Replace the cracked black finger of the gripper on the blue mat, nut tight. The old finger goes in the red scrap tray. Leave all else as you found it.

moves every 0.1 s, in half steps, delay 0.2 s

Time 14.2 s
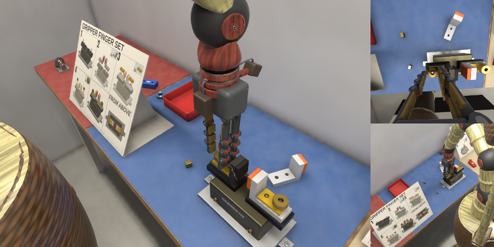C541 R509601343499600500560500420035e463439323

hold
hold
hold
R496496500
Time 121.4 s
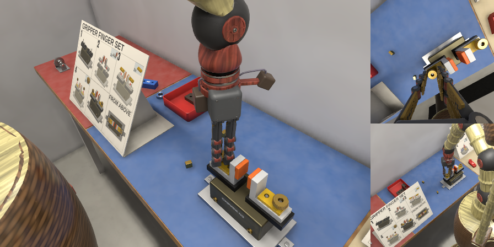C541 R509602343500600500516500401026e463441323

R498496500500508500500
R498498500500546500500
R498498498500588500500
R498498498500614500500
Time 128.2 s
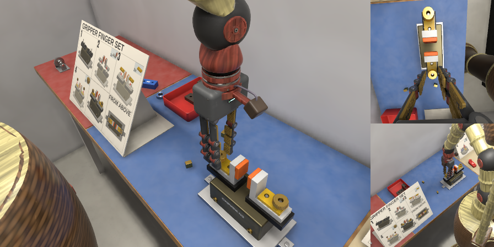C541 R509602343500600500422500438035e463441323

hold
hold
hold
R498498498500508500500
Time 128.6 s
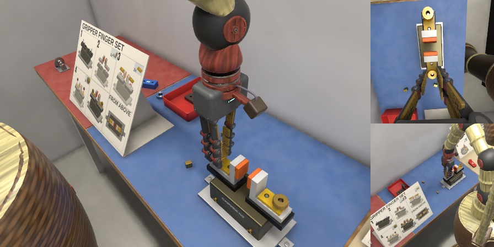C541 R509602343500600500421500438026e463441324

R498498500500544500500
R498498500500584498500
R498498500500608498500
R498498498500612500500
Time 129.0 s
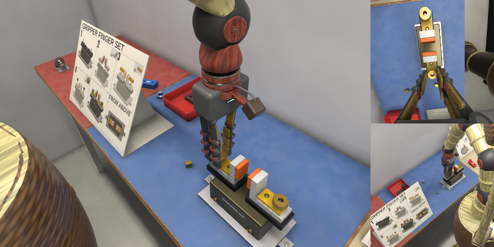C541 R509602343500600500411500454026e464441323

R498498498500612500500
R498498498500612500500
R498498498500612500500
R498496500500612500500
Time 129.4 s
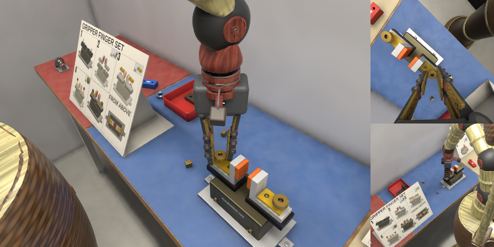C541 R509602343500600500405500530026e464441323

R498496500500612500500
R498496500500612500500
R498496500500614500500
R498496500500614500500
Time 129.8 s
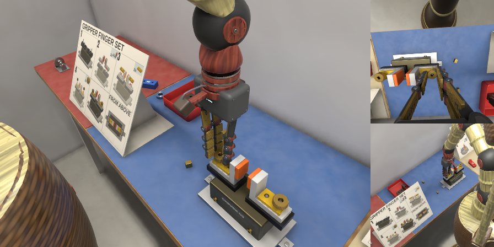C541 R509602343500600500454500589026e464441323

R498496500500612500500
R498496500500612500500
R496496500500612500500
R496496500500612500500
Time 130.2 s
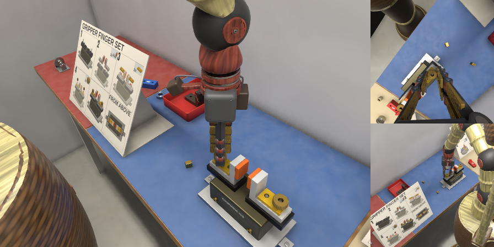C541 R510602343500600500531500595026e464441323

R496496502500612500500
R496496502500614500500
R496496502500614500500
R496496502500614500500
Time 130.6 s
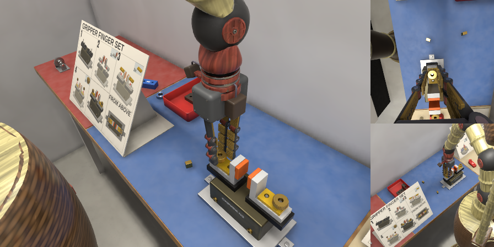C541 R510602343500600500589500545026e463441323

R498496500500614500500
R498498500500614498500
R496498498500616500500
R496498500500610500500
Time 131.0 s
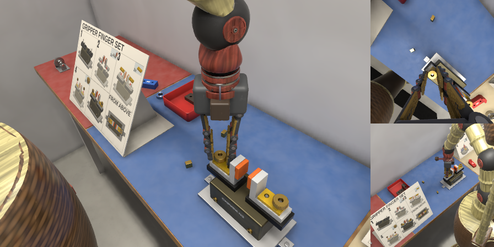C541 R510602343500600500595500470026e464441324

R498496500500570502500
R498498500500530500500
hold
hold
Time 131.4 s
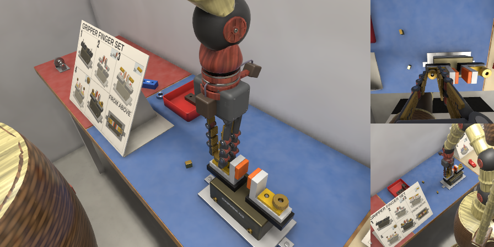C541 R510602343499600500561500421026e464441324

R496496500500500500515
R496496500500500500509
hold
hold
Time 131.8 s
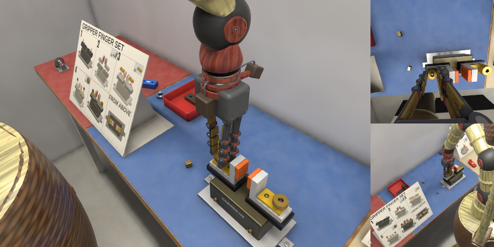C541 R510602343500600500560500420026e464441324

hold
hold
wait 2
R498498500500458498500
R496498500500414498500
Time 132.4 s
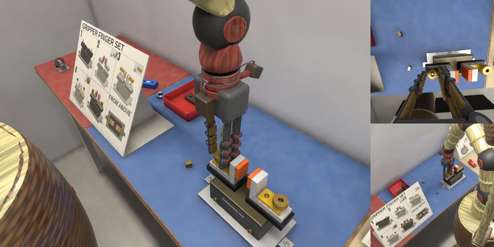C541 R510602343500600500560500420035e464441324

R496496500500390500500
R496494500500388500500
R498496500500388500500
R498496498500388500500
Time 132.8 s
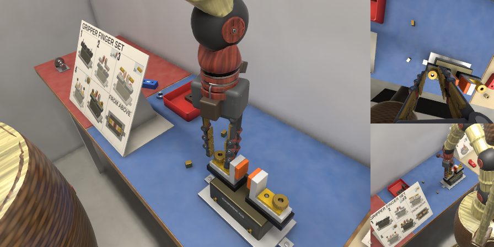C541 R510602343500600500594500466035e463441324

R498496498500388500500
R498496498500388500500
R496498500500388500500
R496496500500388500500
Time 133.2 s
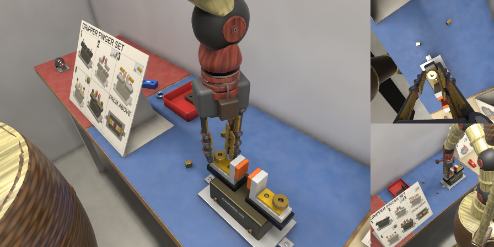C541 R510602343500600500591500542035e463441323

R496496500500388500500
R496496500500388500500
R496498500500388500500
R498498500500388500500
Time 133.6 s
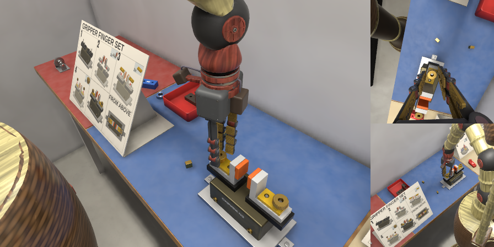C541 R509602343500600500534500594035e463441324

R498496498500388500500
R498496498500390500500
R498496498500390500500
R498498500500388500500
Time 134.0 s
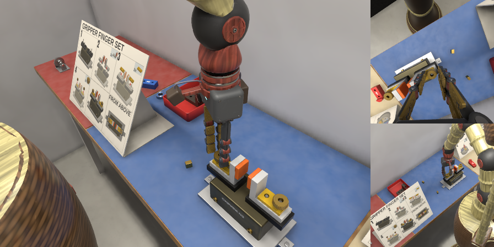C541 R509602343500600500457500590035e463441323

R498496500500388500500
R496498500500388500500
R496496500500388498500
R496496500500388500500
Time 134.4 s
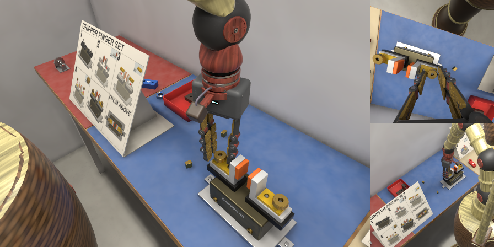C541 R509602343499600500406500534035e464441324

R498496500500388500500
R498498500500396500500
R498498500500432500500
R498496500500472500500
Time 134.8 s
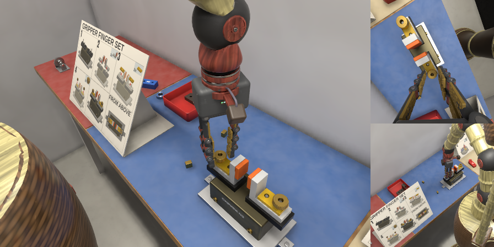C541 R509602343500600500409500458035e464441324

hold
R496496500500500498478
hold
Re514500505
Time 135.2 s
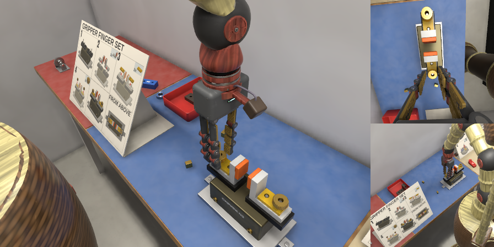C541 R510602343500600500420499440035e463441324

hold
hold
hold
hold
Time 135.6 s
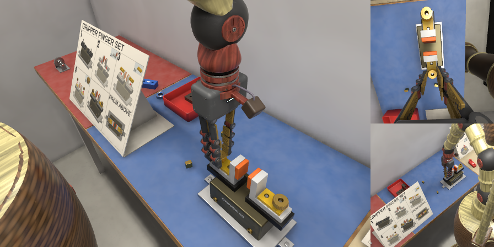C541 R509602343500600500420500440027e464440324

hold
R498498498500508500500
R498498498500544500500
R498498498500584500500
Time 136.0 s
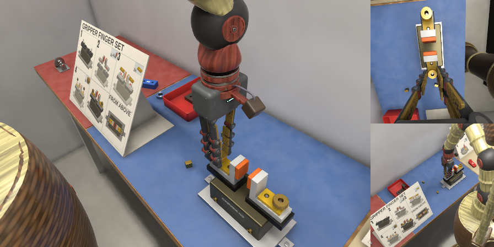C541 R509602343500600500420500440026e464440324

R496496500500608500500
R496496502500614500500
R498496502500616500500
R496496500502614500500
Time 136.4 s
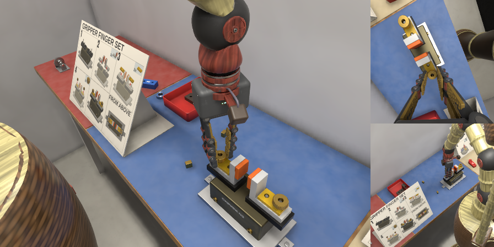C541 R509602343500600500400500492026e464440324

R498496502502614500500
R498496500500614500500
R496496502500614500500
R498496502500614500500
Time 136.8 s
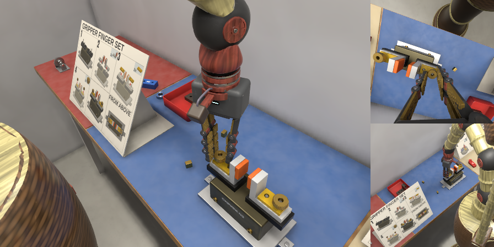C541 R510602343500600500424500565027e464440324

R500496502500614500500
R498496502500614500500
R498496502500614498500
R500496500500614498500
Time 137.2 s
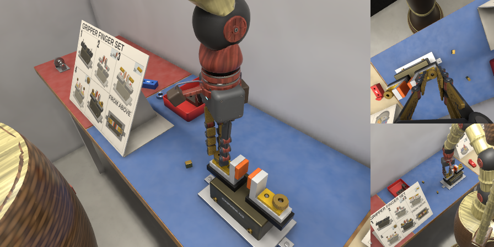C541 R509602343500600499493501600026e464441324

R498496502502614498500
R498496502502614500500
R500496500500614500500
R500496500500616500500
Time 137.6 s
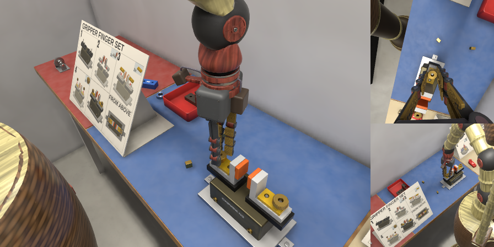C541 R509602343500600500565500576027e464441324

R498496502500616498500
R498496500500614498500
R498496500500614498500
R500496500500614498500
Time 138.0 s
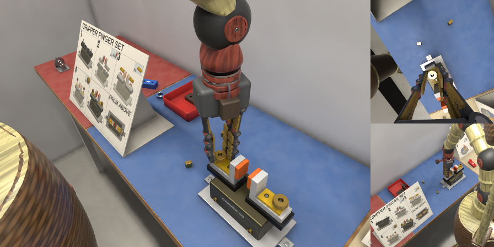C541 R510602343499600500600501507026e464441324

R498498500500614498500
R496498498500606500500
R500498500500570500500
R498496500500530500500
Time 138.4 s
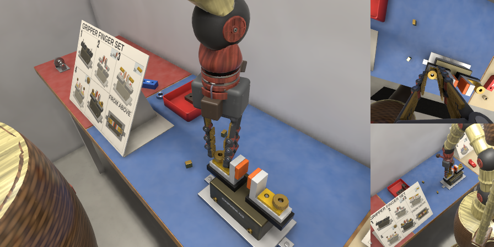C541 R509602343500600500576500435027e464441324

hold
hold
hold
hold
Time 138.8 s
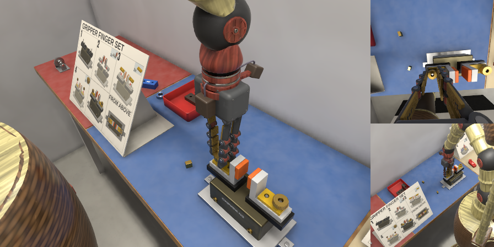C541 R510602343500600500560500420026e464441323

R496496498500502500515
R496496498500502500511
hold
hold
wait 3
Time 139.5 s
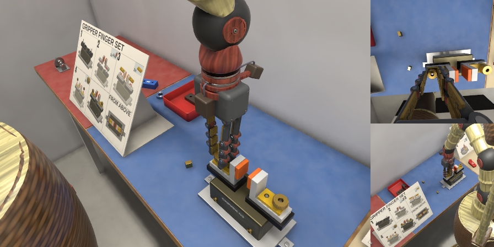C541 R509602343500600500560501420037e464440323

hold
R498498500
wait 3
R498482500
R498466500500500500540
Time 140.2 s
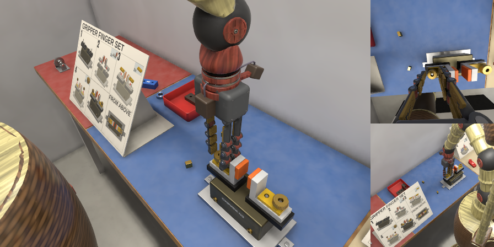C541 R510602343500600500560500420037e464441323

R496436500500500498540
R490416497498500500540
R479408492500500500540
R465418485500500500540
